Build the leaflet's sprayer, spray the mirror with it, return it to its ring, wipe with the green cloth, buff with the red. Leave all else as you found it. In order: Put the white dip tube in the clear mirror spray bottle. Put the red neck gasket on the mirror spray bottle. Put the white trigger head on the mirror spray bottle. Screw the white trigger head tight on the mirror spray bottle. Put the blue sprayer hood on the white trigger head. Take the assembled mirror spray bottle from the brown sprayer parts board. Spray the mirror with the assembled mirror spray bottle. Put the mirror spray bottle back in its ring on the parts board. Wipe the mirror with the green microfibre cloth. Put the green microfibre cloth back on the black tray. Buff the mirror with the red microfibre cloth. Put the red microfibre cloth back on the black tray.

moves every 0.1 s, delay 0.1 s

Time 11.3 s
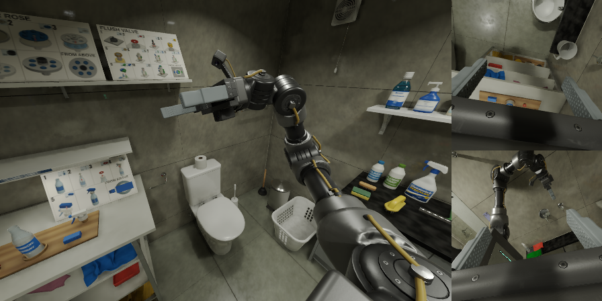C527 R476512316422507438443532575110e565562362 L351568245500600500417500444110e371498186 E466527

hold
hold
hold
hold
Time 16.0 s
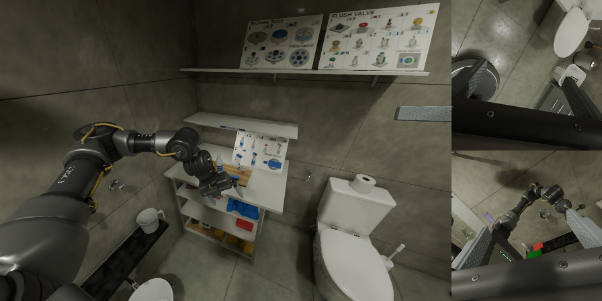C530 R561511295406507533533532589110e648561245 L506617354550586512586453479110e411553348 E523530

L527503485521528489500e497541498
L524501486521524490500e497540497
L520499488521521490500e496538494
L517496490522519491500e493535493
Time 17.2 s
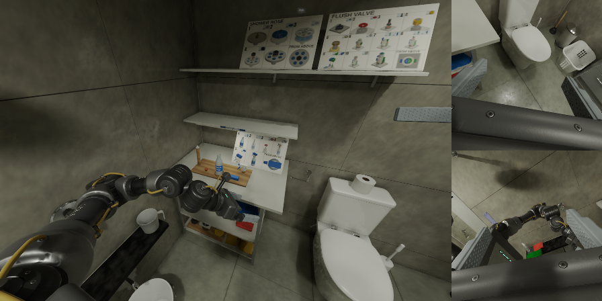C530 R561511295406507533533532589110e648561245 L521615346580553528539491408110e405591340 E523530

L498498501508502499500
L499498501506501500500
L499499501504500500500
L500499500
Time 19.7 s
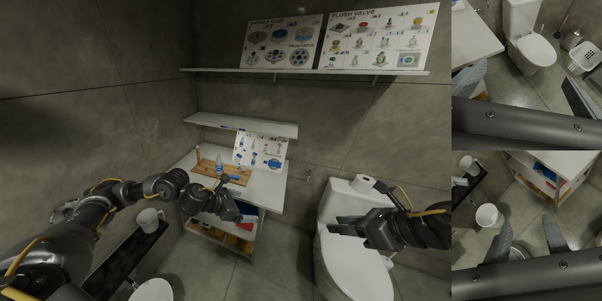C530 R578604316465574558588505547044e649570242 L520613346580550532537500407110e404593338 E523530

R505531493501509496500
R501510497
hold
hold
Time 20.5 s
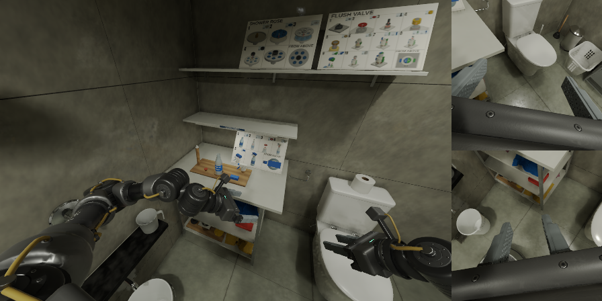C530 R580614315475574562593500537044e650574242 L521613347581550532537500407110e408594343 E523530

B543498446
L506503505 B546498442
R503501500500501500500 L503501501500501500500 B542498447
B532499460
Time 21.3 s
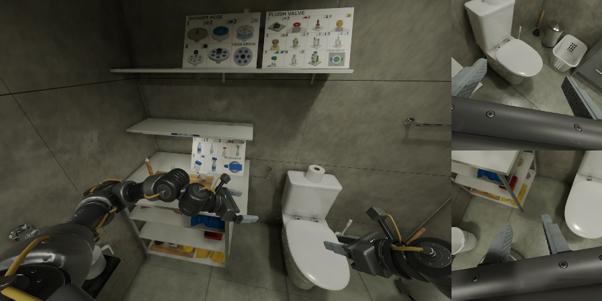C530 R579615314476574563593500536044e648574244 L521613347581550531536500407110e403594338 E523530

B519500530
R502503506499499500500 L502503506 B526501539
B531501547
B536502554
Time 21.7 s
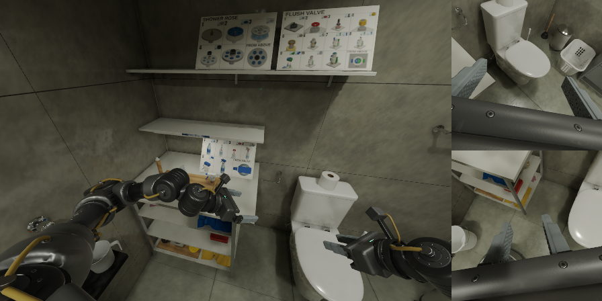C530 R579615314475574562593500537044e647574247 L520613347580550532537500407110e402593338 E523530

R497499500 L497499499 B541502561
R497499501500500500500 B545503567
B548503572
B551503576
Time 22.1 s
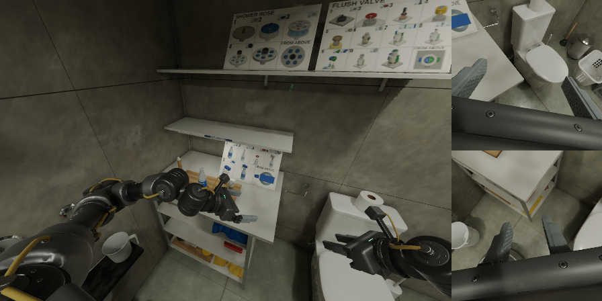C530 R579615315475574562593500537044e648574250 L520613347580550532537500407110e402593339 E523530

R500501501 B553504577
B554504580
B555504581
B553504579
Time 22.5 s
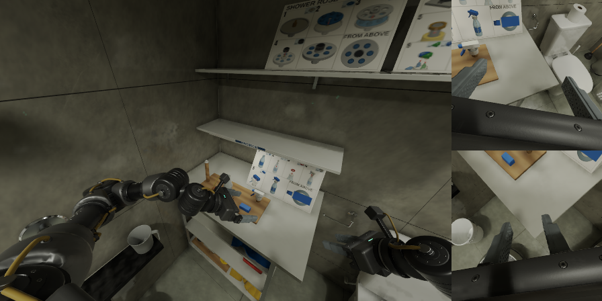C530 R579615315475574562593500537044e648574250 L520613347580550532537500407110e401593338 E523530

B552504577
B550504573
B547503569
B544503565
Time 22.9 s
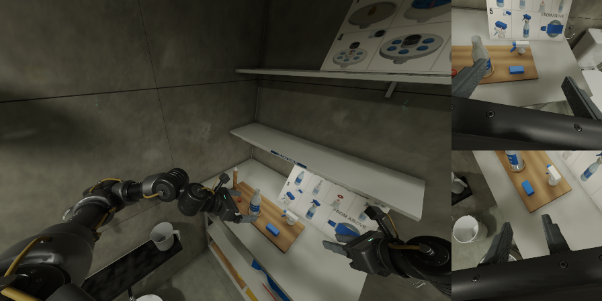C530 R579615314475574562593500537044e648574248 L520613346580550532537500407110e401593337 E523530

B541503559
B535502551
B530502544
B524501535
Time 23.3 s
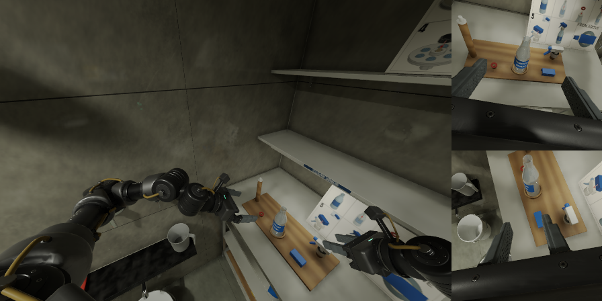C530 R579615314475575562593500537044e648574245 L520613346580550532537500407110e402593337 E523530

R500498496 B519501527
R501499497 L501499498 B512501517
B505501509
hold
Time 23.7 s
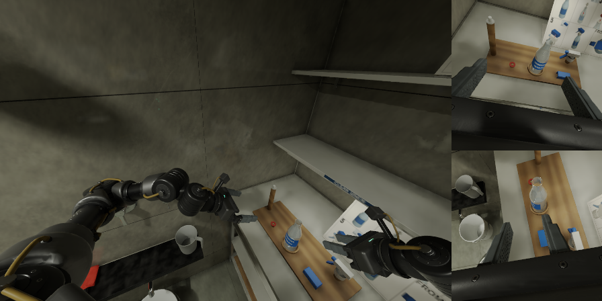C530 R579615314475575562593500537044e648574241 L520613346580550532537500407110e404593337 E523530

R500499497
L500499498
hold
hold
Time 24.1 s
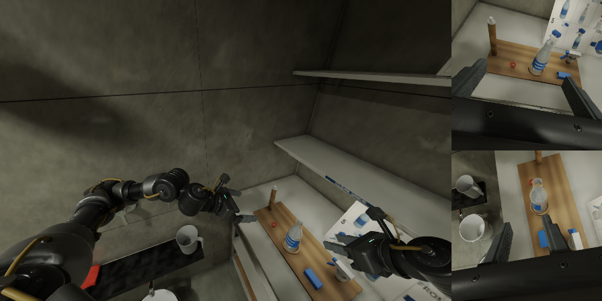C530 R579615314475574562593500537044e648574242 L521613347580550532537500407110e404594339 E523530

hold
hold
hold
E494502
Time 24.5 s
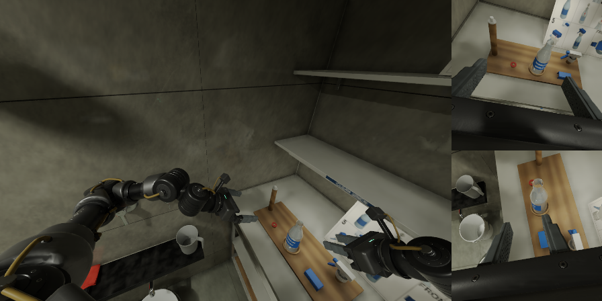C530 R579615314475574562593500537044e648574242 L521613346580550532537500407110e404593338 E523530

E473511
E442524
E411536
E395543
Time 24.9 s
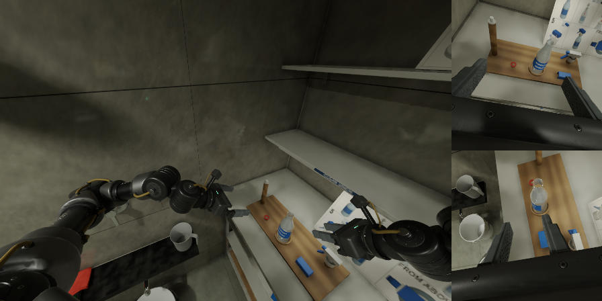C534 R566614325467574558587500550044e644573263 L503612349575550543550500413110e389592323 E515533

E397542
E419533
hold
hold
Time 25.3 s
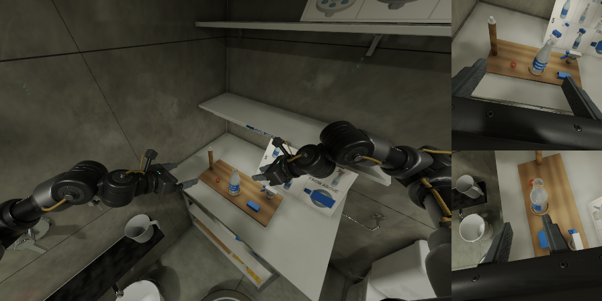C543 R522610345446574540559500581044e618569320 L455608342551550570581500441110e360589273 E491543

hold
hold
hold
hold
hold
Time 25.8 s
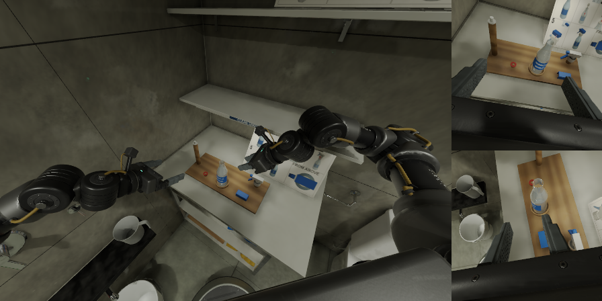C544 R517610347445574537556500583044e614569325 L450608340548550572583500444110e359588267 E489544

R518511507499500498506 L500505519500502500460
R536522514498499497500 L499510538500503500460
R546529517498499497500 L500513547500503500460
R546529517499499498500 L501513546500503500460
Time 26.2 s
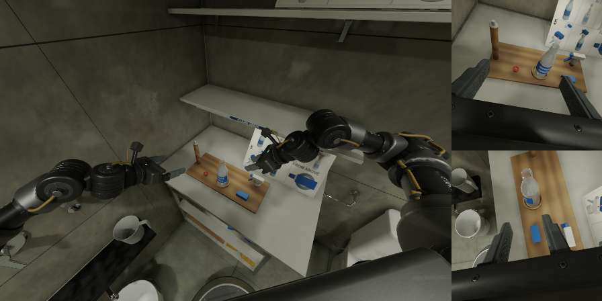C544 R529618351447577535555500584050e625573316 L450612353551550570581500441087e363592271 E489544

R544529516499500498500 L500512545500504500460
R542528514 L498511545501504500466
R541527513 L497512545501503500500
R540525513500500500500 L498512546500503500500
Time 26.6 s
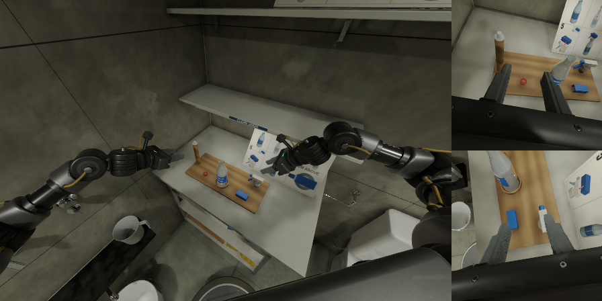C544 R547630357448579534555500584050e636575303 L449617372555550567578500437039e371593280 E489544

R527516509 L500512547500503500500
R510506503 L500512546500503500500
L498513546500504500500
L497511543501503500500
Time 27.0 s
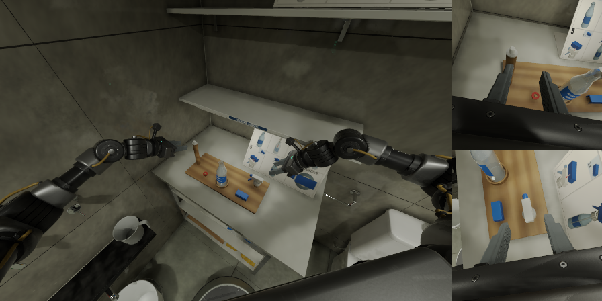C544 R553634360448578534555500584050e638575299 L449622391558550564574500433039e381591291 E489544

L498507527
hold
R501499499 L501499500500500500500
hold
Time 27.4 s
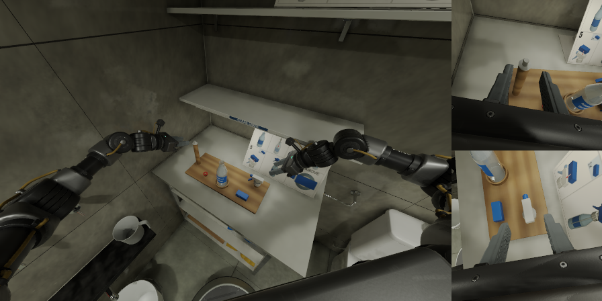C544 R553634359448579534555500584050e639575299 L449624398559550563573500431039e386589296 E489544

hold
hold
hold
hold
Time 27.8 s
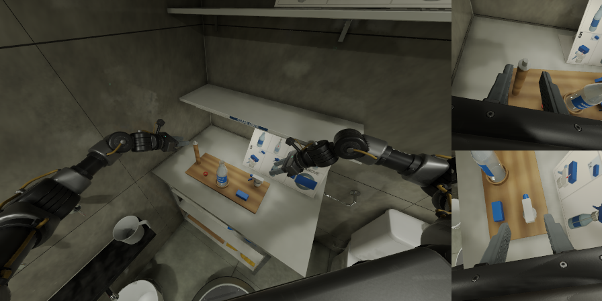C544 R554634359448579534555500584050e639575299 L449624398559550563573500431039e386589296 E489544

L500500500
hold
hold
hold
L508508510
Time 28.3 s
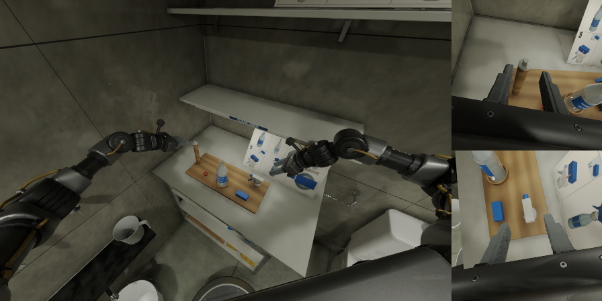C544 R554634360448579534555500584050e639575299 L449624399559550563573500432039e386589296 E489544

L517516519
L522520524
L521519523
L516514517
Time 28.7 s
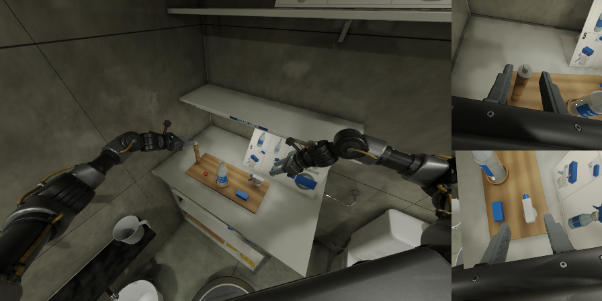C544 R554634359448579534555500584050e639575299 L456631406560550563573500431039e400589303 E489544

L510509511
L504503505
hold
hold
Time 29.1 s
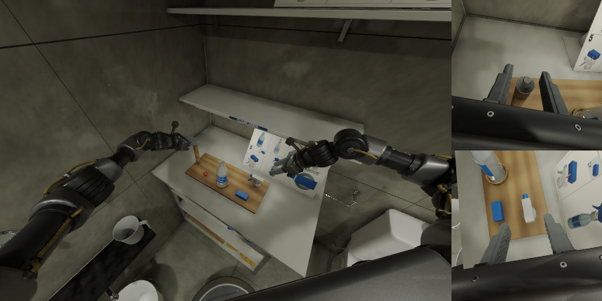C544 R554634360448579534555500584050e639575299 L460634411560550563573500431039e406588306 E489544

L499500500500500500461
L500500500
hold
hold
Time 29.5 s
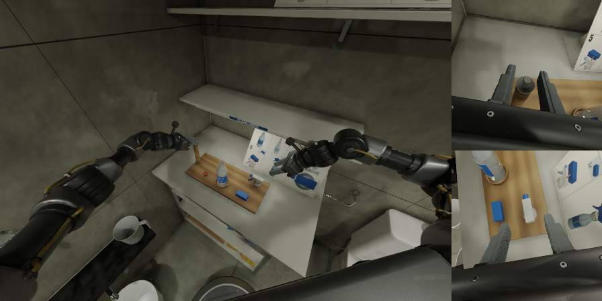C544 R554634359448579534555500584050e639575299 L460634410560550563573500431018e406588306 E489544

hold
hold
L499498500
L499483500
L499465500
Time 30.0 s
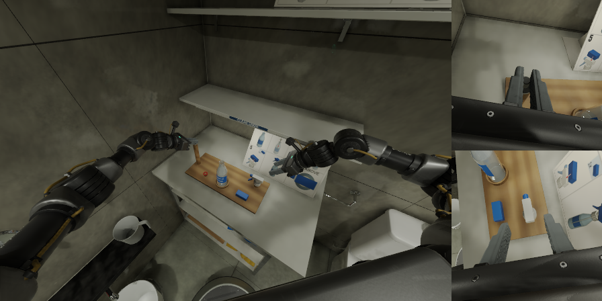C544 R554634359448579534555500584050e639575299 L460633410560550563573500431011e404587306 E489544

L500457499
L500457499
L501458500
L501457501500500500500
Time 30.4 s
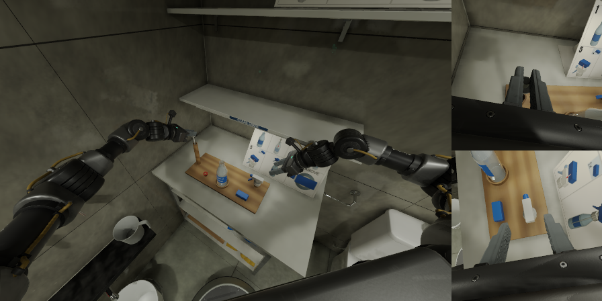C544 R554634360448579534555500584050e639575299 L459615411559550563573500432011e400579307 E489544

L500457500
L501458499
L505464494
L511471489
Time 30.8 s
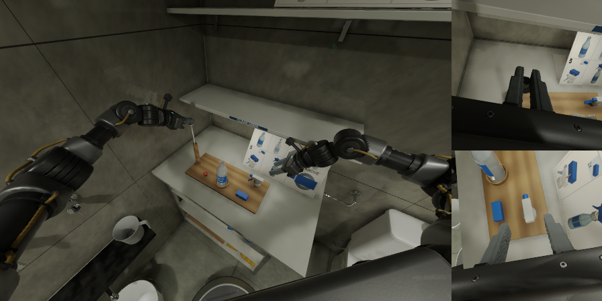C544 R554634359448579534555500584050e639575299 L460598410559550563573500432011e397570308 E489544

L517477484
L521483479
L527491474
L533497469e500514497
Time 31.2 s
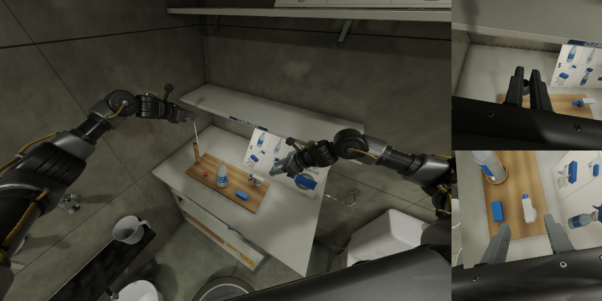C544 R554634359448579534555500584050e639575299 L467589403559550564573500432010e395570307 E489544

L535500466e503515498
L536501465e505513499
L535500466
L535501466
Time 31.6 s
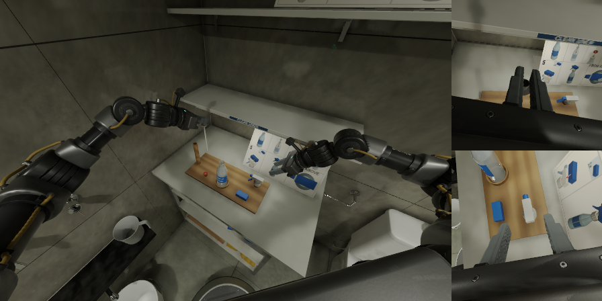C544 R554634360448579534555500584050e639575299 L482589388559550563573500432010e397576307 E489544

L536500466
L533501468
L521501480
L507500493
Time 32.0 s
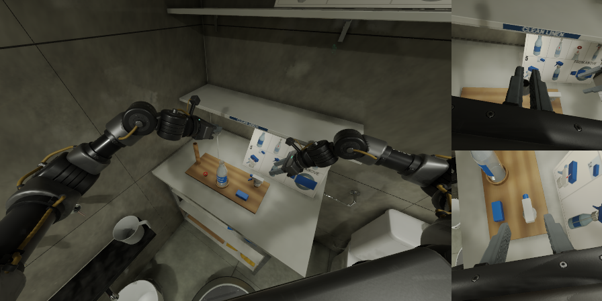C544 R554634360448579534555500584050e639575299 L496589375559550563573500432010e402578308 E489544

hold
hold
hold
hold
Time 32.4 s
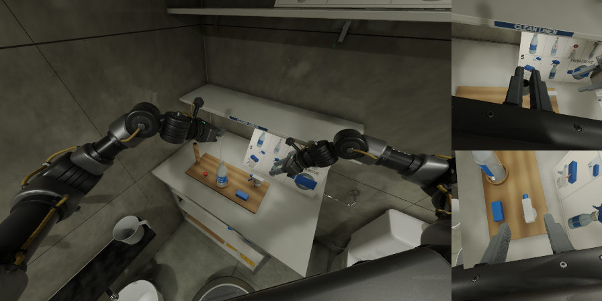C544 R554634359448579534555500584050e639575299 L497589374559550563573500432010e402578308 E489544

L501499499
hold
hold
hold
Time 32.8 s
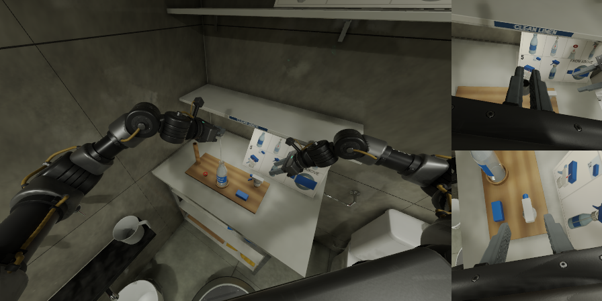C544 R554634360448579534555500584050e639575299 L497589374559550563573500432010e402577308 E489544

L500510500
L501520501
L502525501
L502526501
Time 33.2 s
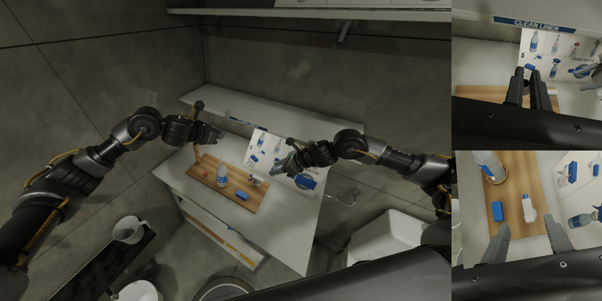C544 R554634360448579534555500584050e639575299 L497594374559550563573500432010e402582307 E489544

L501533501
L500542500
L499545499
L499546500
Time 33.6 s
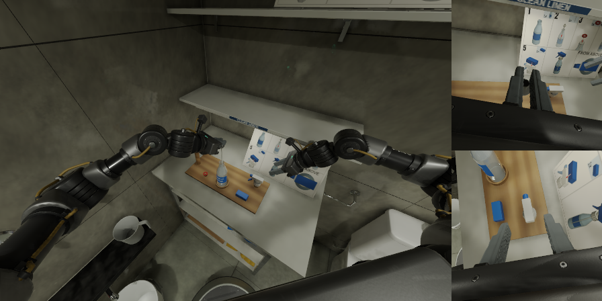C544 R554634359448579534555500584050e639575299 L498610375559550563573500431010e402593302 E489544

L500546500
L500544499
L500533499
L500520499500500500522
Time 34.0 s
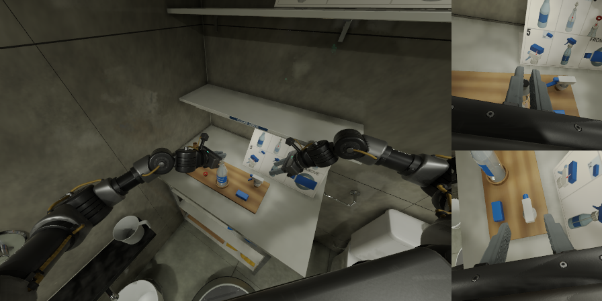C544 R554634359448579534555500584050e639575299 L497629375559550563573500432010e402603297 E489544

L500509499
hold
hold
hold
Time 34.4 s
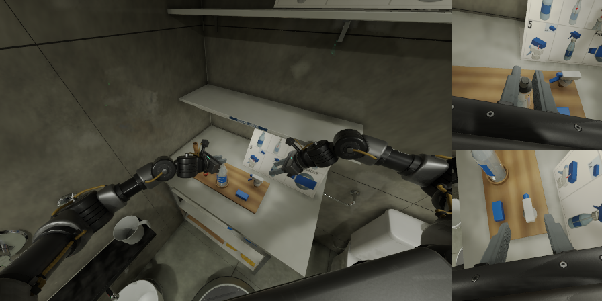C544 R554634360448579534555500584050e639575300 L498632375559550563573500431032e403604296 E489544

hold
L499498499500500500514
L496495496
L493491493
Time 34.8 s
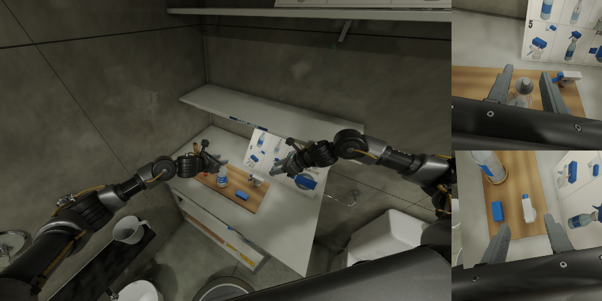C544 R554634360448579534555500584050e639575299 L497632374559550563573500431046e402604296 E489544

L492490492
L490492495
L477499508499501501500
L462508522498501502500
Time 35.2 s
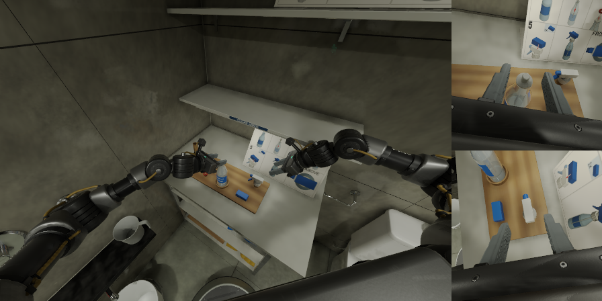C544 R554634360448579534555500584050e639575299 L493628372559550563573500431046e397602295 E489544

L455517528497501502500
L455524526495502503500
L469536513493505504500
L482547501492507506500
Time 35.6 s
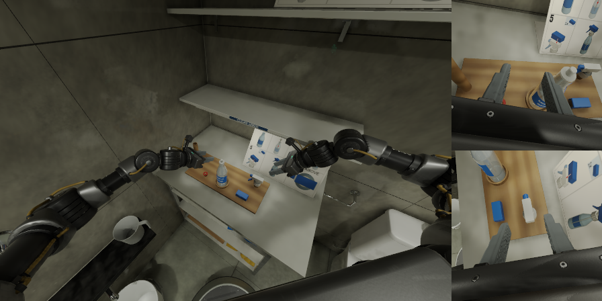C544 R554634359448579534555500584050e639575299 L476636383559556558571499429046e393598295 E489544

L486551497494509508500
L483546501496510508500
L487528502498507505500
L494510501
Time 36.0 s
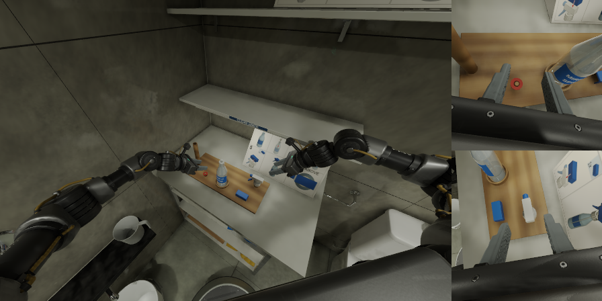C544 R554634360448579534555500584050e639575299 L469656383560566545561499421046e398597298 E489544

L499501499500501501500
hold
hold
hold
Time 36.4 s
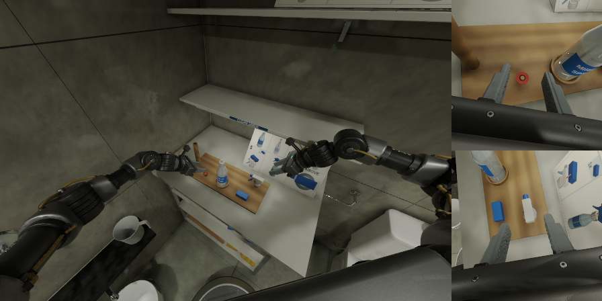C544 R554634360448579534555500584050e639575299 L468657383560567544560500420046e398597299 E489544

hold
L500500501
hold
L501500500
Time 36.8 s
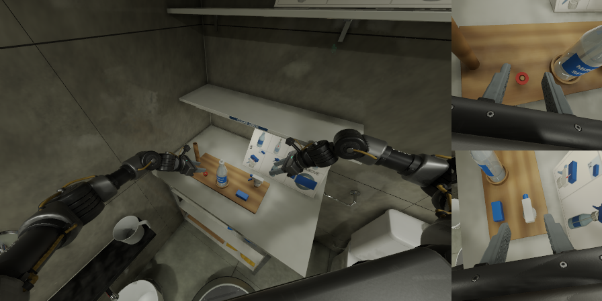C544 R554634359448579534555500584050e639575299 L468658383560567544560500420046e398597299 E489544

hold
hold
hold
L503513502
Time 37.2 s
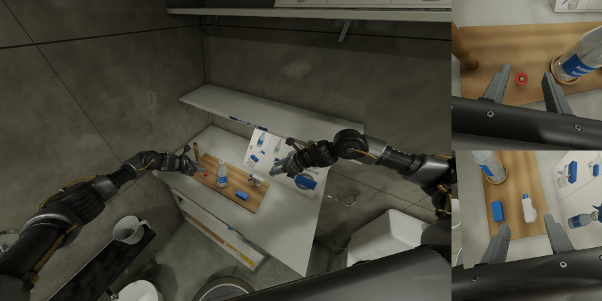C544 R554634359448579534555500584050e639575299 L469658383560567544560500420046e398597299 E489544

L507525505
L509531506
L508529506
L505521505
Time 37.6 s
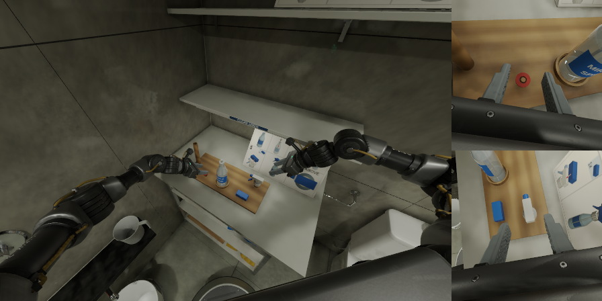C544 R554634359448579534555500584050e639575299 L471668385560567544559500420046e408601300 E489544

L503512502
L502507501
L501506501
L501504501
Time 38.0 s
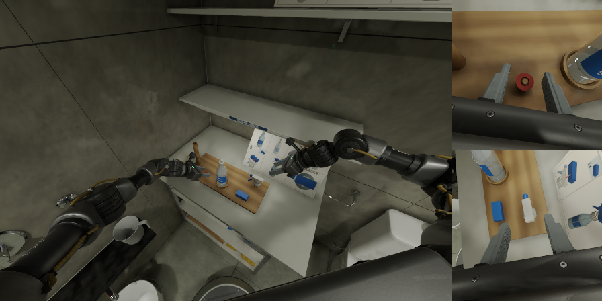C544 R554634360448579534555500584050e639575299 L473673386560567544560500420046e412602301 E489544

hold
hold
L499500499500499500492
hold
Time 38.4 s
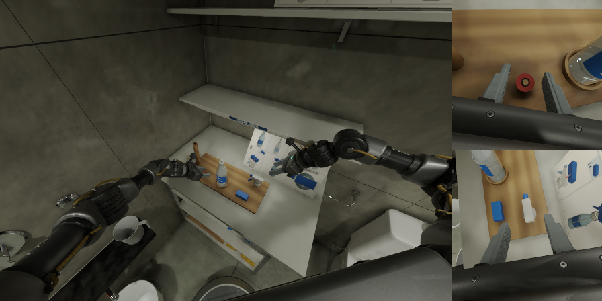C544 R554634359448579534555500584050e639575299 L473674386560567544560500420046e412602301 E489544

L499500500500500500500
L501499500500500500492
hold
L500500500500500500492
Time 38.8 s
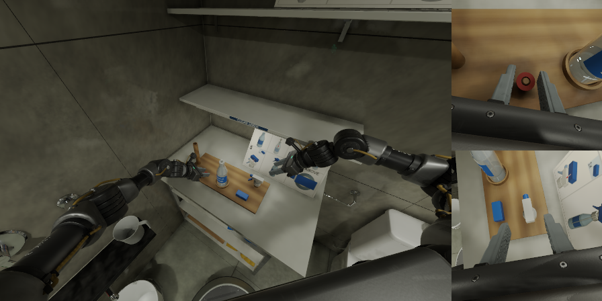C544 R554634359448579534555500584050e639575299 L473674386559567545560500420032e412602301 E489544

hold
L500500500500500500492
hold
L500500500500500500492
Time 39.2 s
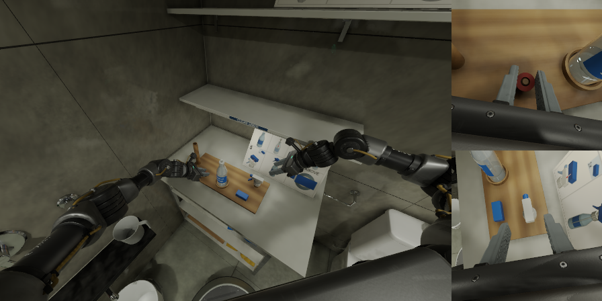C544 R554634360448579534555500584050e639575299 L473674386559567545560500420025e413602301 E489544

L500497500
L500485500
L499471499
L498458498e476488499
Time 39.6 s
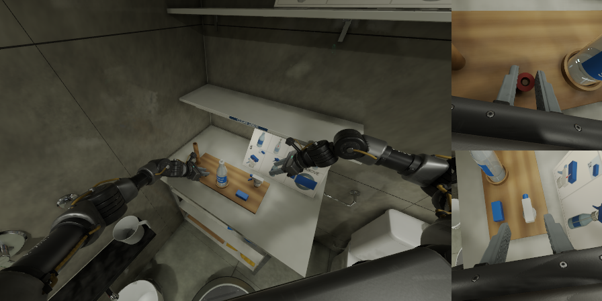C544 R554634359448579534555500584050e639575299 L473670386559567545560500420025e408600301 E489544

L497450498
L498448497
L499449497
L503455494
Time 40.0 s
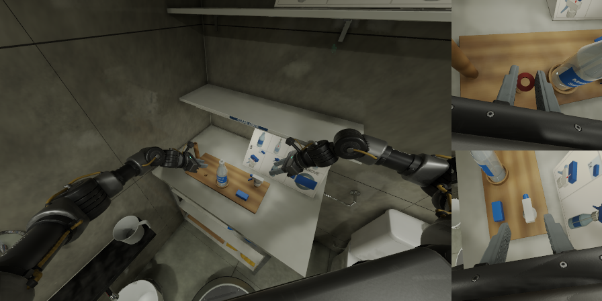C544 R554634360448579534555500584050e639575299 L472649385559567545560500420025e399592301 E489544

L507459491
L512468487
L518475483
L524482479
